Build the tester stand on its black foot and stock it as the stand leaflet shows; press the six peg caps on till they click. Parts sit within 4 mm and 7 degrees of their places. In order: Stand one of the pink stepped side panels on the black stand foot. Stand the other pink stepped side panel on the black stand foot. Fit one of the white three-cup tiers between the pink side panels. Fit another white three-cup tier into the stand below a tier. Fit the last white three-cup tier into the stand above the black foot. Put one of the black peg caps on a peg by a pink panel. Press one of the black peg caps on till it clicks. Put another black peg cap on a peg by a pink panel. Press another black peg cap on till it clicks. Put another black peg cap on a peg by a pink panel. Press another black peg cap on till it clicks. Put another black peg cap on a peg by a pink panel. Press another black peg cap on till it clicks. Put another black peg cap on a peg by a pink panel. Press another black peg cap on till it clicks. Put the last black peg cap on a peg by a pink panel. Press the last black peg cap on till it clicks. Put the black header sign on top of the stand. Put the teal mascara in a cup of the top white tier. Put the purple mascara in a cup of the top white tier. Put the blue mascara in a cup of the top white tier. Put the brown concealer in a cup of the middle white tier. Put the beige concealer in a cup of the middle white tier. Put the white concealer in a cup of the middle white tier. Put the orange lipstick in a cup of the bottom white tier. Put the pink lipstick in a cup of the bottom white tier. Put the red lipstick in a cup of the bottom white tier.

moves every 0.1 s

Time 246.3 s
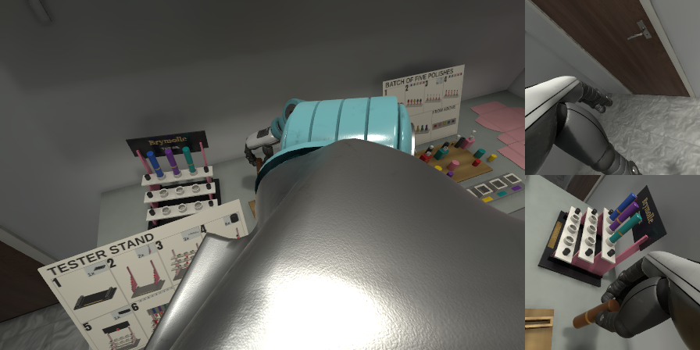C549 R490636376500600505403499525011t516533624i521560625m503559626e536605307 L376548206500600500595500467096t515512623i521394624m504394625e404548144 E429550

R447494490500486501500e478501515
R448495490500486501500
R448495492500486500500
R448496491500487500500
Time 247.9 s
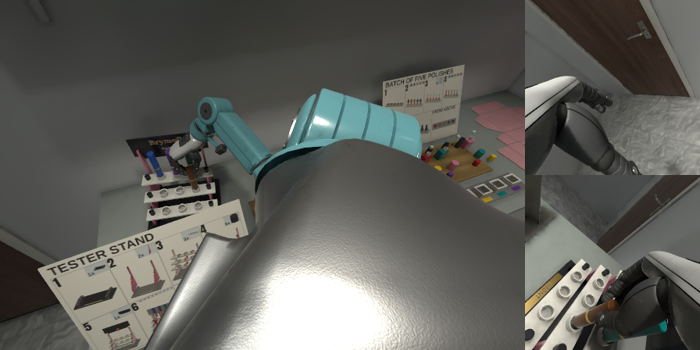C549 R440637370497600504402498482011t515533625i521559625m504559626e509602322 L376548206500600500595500467096t515512623i521394624m504394625e404548144 E429550

R500507500
R500506500
R500507500
R500509500
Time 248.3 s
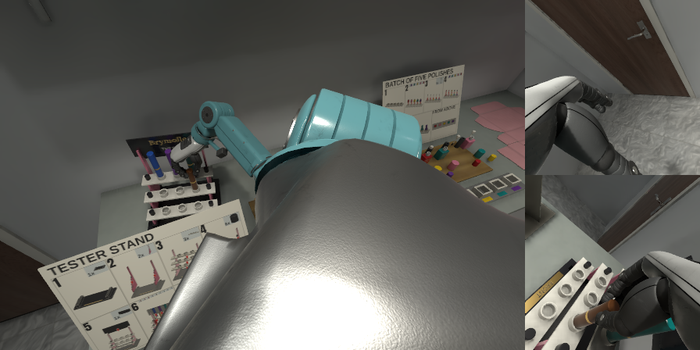C549 R440640370496600504402497482011t515533625i521559625m504559626e509602322 L376548206500600500595500467096t515512623i521394624m504394625e404548144 E429550

R500508500
R500505500
hold
R500501500
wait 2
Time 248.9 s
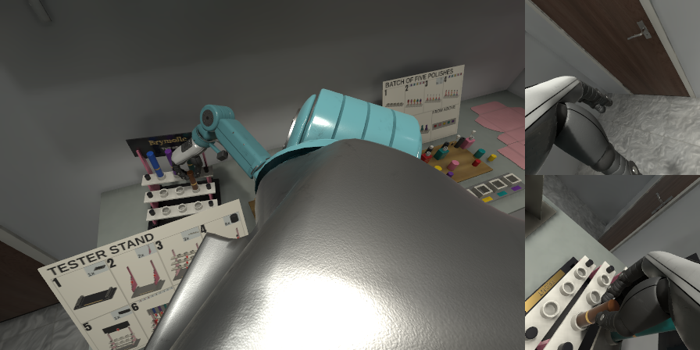C549 R440642370496600504402497482012t515532625i521560626m503560626e509603321 L376548206500600500595500467096t515512623i521394624m504394625e404548144 E429550

Rt500508498i500495499m500496499
Rt501500500i500499500m500499500
Rt500499500i500501500m500501500
Rt500498500i500502500m500502500
Rt500498500i500502500m500503500
Rt500498500i500503500m500503500
Rt500493499i500508499m500508499
Rt500495499i500506499m501507499
